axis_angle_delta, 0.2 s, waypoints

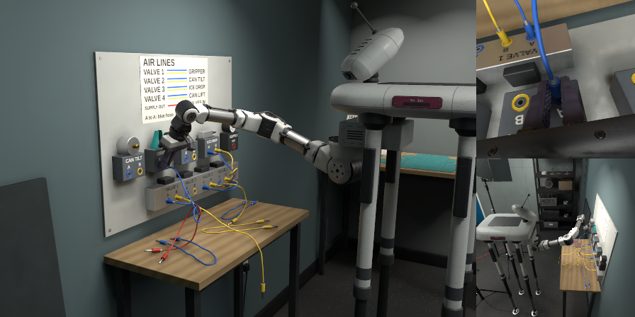R 824 279 1143, 47 -1 -88, 0 100 -1, 14. Base. Camera -269 1587 1491, 50 -84 -19, -86 -51 0

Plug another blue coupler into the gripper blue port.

position: 1.3 0.0 -0.1; rotation: 0.10 -0.99 0.02 0.9; gripper: 0.0
base: 0.0 0.0 0.0
